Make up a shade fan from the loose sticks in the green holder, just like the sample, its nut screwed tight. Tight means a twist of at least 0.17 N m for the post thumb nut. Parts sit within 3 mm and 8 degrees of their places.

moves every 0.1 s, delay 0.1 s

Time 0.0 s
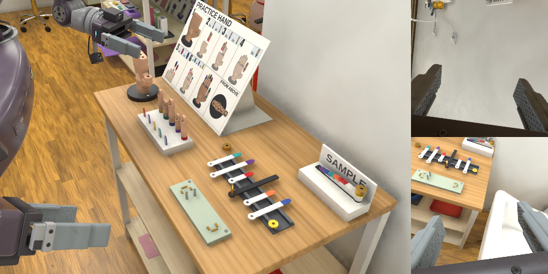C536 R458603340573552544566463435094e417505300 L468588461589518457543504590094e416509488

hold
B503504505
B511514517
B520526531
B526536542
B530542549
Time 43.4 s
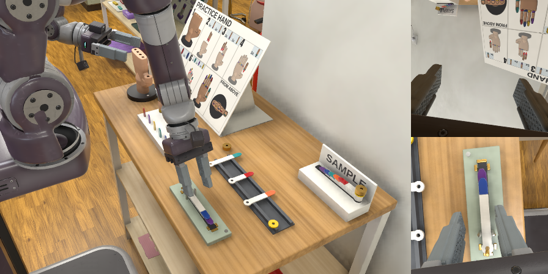C536 R495652409523592468417501444040e464532415 L449609503596517478522504597094e393530521

R507490513500481500500
R509494515500481500500
R509497517500481500500
R509499519501481500500
R509499519501481500500
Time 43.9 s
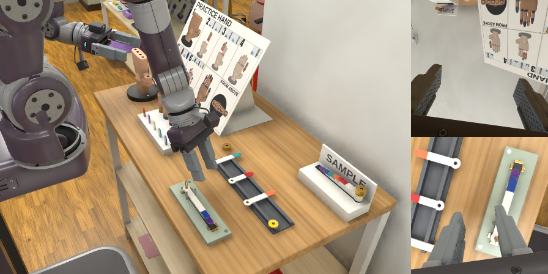C536 R500646418533592479445500416040e461529415 L449609503596517478522504597094e393530521

R509499519500481500500
R509499519500481500500
R509500519501481500500
R509500519501481500500
R508499518500481500500
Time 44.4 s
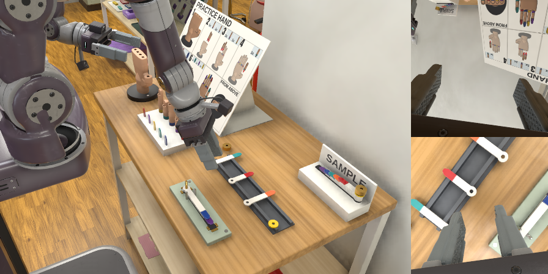C536 R505646429538592492479500402040e461530416 L449609503596517478522504597094e393530521

R508498519500481500500
R508499519501481500500
R508500519501481500500
R508500519501481500500
R508502519501481500500
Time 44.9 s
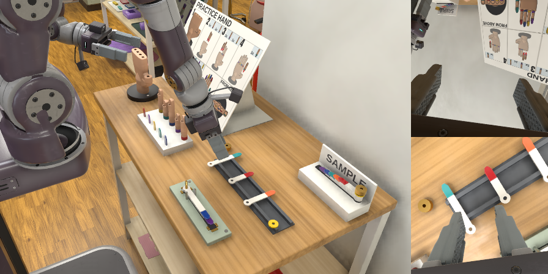C536 R509647438538592504512499401040e463531417 L449609503596517478522504597094e393530521

R508505519501482500500
R507506517500484500500
R506505514500487500500
R503503508501492500500
hold
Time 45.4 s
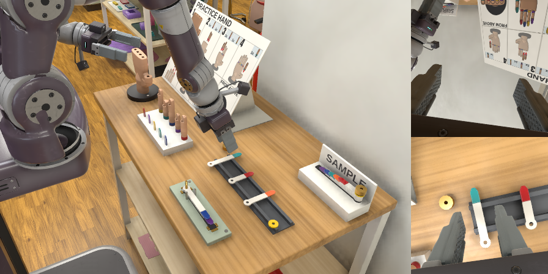C536 R514650449534593516545499411040e468535420 L449609503596518478522504597094e393530521

hold
hold
R499509499500500500487
R499518499
R500521500
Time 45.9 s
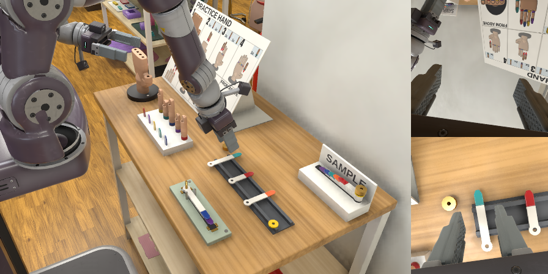C536 R514650450534592518547500412040e468537419 L449609503596517478522504597094e393530521

R500519500
R499514499
R499509499
hold
R499500499
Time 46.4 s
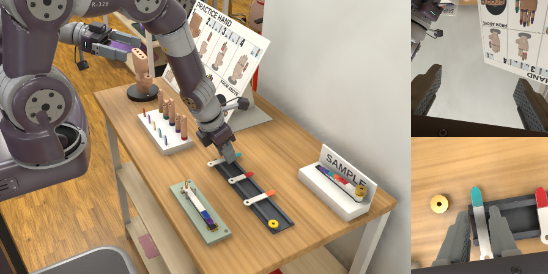C536 R514661450534593518547500412027e468546419 L449609503596518478522504597094e393530521

hold
R500499499500500500479
hold
hold
hold
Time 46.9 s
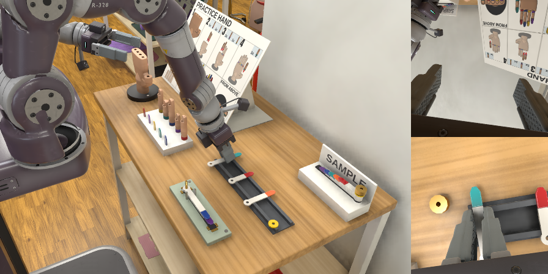C536 R514661450534592518547500412013e468546419 L449609503596517478522504597094e393530521

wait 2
R499491498501503500500
R498482496501507500500
R498478494500512500500
R498480491499517500500
R497483489499519500500
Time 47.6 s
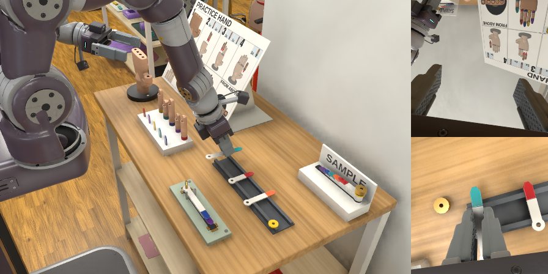C536 R514654448536592514535501406013e467540419 L449609503596517478522504597094e393530521

R496487487499519500500
R496492486500519500500
R496495485500519500500
R495497484500518500500
R494499483499518501500
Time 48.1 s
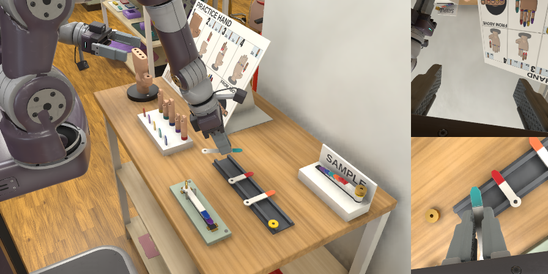C536 R512649442538592502504501400013e466533421 L449609503596517478522504597094e393530521

R494500483499519500500
R494500483500519500500
R494499483500519500500
R493499483500519500500
R493500483499519500500
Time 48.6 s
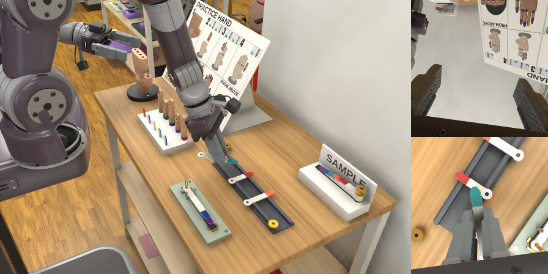C536 R509649432536593487465501406013e466532421 L449609503596517478522504597094e393530521

R494500484499518500500
R494500484500518500500
R493500483500518500500
R493500484500518500500
R493501484500519500500
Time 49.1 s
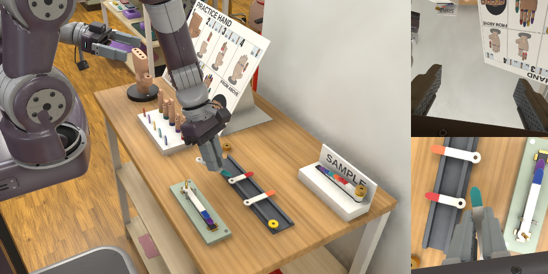C536 R506649425530593477438501422013e467532421 L449609503596517478522504597094e393530521

R493502484500519500500
R493504485500518500500
R494504486499515500500
R495504489500512500500
R496502493500507500500
